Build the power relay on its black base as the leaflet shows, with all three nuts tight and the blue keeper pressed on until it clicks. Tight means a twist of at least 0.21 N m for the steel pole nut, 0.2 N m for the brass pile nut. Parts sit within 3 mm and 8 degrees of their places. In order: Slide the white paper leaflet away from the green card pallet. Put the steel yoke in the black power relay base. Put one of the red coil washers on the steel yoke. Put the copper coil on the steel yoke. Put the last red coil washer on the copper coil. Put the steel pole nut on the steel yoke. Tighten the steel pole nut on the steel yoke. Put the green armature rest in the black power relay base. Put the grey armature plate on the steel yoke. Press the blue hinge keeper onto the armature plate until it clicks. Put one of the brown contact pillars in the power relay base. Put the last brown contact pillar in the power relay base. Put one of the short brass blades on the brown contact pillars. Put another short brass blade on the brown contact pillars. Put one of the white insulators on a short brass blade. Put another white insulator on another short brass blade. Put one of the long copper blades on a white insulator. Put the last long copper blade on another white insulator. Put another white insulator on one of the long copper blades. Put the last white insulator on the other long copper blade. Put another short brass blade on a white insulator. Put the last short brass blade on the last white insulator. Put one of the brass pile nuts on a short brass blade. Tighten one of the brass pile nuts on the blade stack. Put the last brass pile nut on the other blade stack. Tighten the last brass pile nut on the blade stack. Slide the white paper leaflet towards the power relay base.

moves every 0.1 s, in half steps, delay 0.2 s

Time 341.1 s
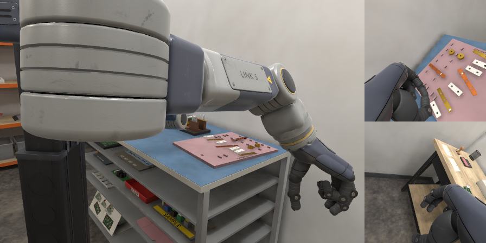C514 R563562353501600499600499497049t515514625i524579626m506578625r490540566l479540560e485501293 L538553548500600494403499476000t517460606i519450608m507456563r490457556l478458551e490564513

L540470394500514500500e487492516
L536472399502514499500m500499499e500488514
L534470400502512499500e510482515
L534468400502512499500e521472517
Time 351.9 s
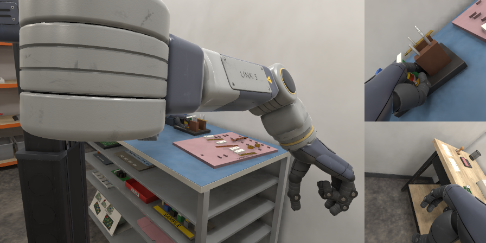C514 R563562353501600500600499497049t515514625i524579626m506578625r490540566l479540560e485501293 L502602601521597516422526443000t533422594i529389621m506459564r490462559l478462554e466575506

L499498498
Li500502500
L498500501
Li500502500
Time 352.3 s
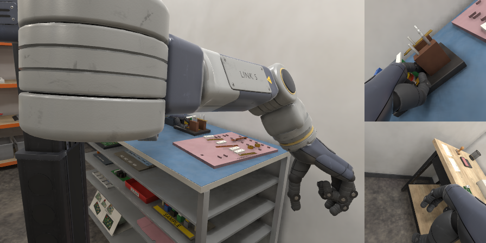C514 R563562353501600500600499497049t515514625i524579626m506578625r490540566l479540560e485501293 L502602601521597516422526443000t533422594i529389621m506459564r490462559l478462554e466575506

Li500502501
Li500503501
hold
L491500501
L488500503i500503501
L485502503
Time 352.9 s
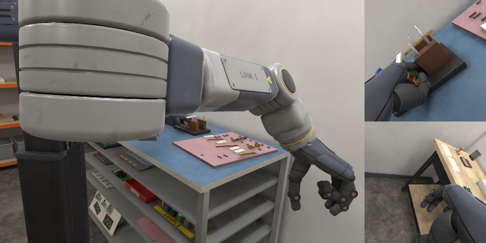C514 R563562353501600500600499497049t515514625i524579626m506578625r490540566l479540560e485501293 L502602601521597516422526443000t533422594i529390621m506459564r490462559l478462554e466575506

L487502502i499503502
L486502500
L486504500
L486504497
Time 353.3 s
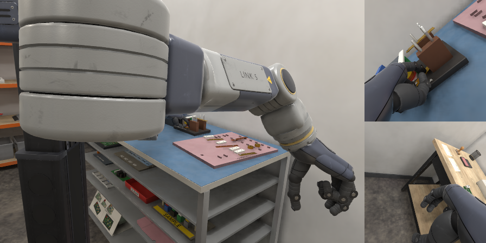C514 R563562353501600500600499497049t515514625i524579626m506578625r490540566l479540560e485501293 L500603602521596516422526443000t533422594i529389621m506459564r490462559l478462554e465575507

L485504496i499504501
L485506496
L488506496i500505502
L493504497498500501500i500506502
